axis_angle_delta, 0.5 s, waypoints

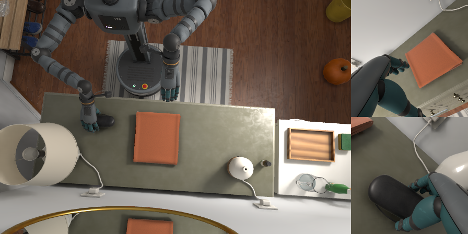R 564 -74 29, 10 0 -99, 99 1 10, 74, tips 15 6 127, 21 92 128, 4 98 126, -12 101 122, -28 100 105. L 418 269 246, 0 0 -100, -100 0 0, 96, tips 15 12 123, 21 -106 124, 4 -106 125, -13 -107 122, -28 -104 102. Camera 697 312 1259, -14 1 -99, -7 100 2

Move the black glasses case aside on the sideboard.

right position: 0.1 0.0 -0.9; rotation: -0.33 -0.94 0.09 0.1; gripper: 9.4; thumb: 0.0 -1.4 -0.2; index: 0.1 0.9 -0.3; middle: 0.0 0.3 0.0; ring: 0.0 0.1 0.0; little: 0.0 0.1 -0.1
left position: 0.0 0.0 0.0; rotation: 0.84 -0.54 0.11 0.1
